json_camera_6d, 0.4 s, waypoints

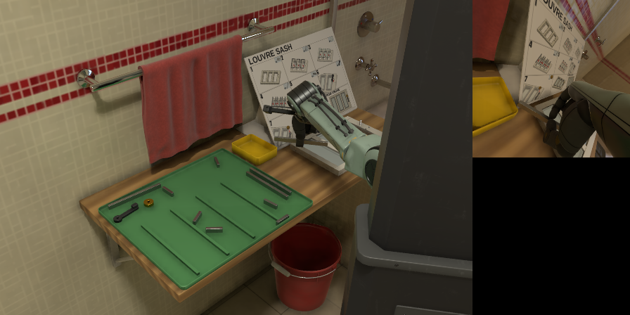R 195 -47 1468, 3 77 63, 31 -61 73, 0, tips 22 45 129, 25 67 131, 8 54 76, -13 52 67. Base. Camera 832, 0 -84 -55
{"arm": {"position": [0.195, -0.047, 1.468], "rotation": [-0.950, -0.175, 0.257, 0.310, -0.608, 0.731], "gripper": 0.000, "thumb": [0.022, 0.045, 0.129], "index": [0.025, 0.067, 0.131], "middle": [0.008, 0.054, 0.076], "ring": [-0.013, 0.052, 0.067]}, "base": [0.000, 0.000, 0.000]}

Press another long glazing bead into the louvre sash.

{"arm": {"position": [0.262, -0.064, 1.496], "rotation": [-0.810, -0.320, 0.491, 0.583, -0.530, 0.616], "gripper": 0.000, "thumb": [0.023, 0.050, 0.126], "index": [0.026, 0.062, 0.128], "middle": [0.008, 0.053, 0.077], "ring": [-0.013, 0.052, 0.067]}, "base": [0.000, 0.000, 0.000]}
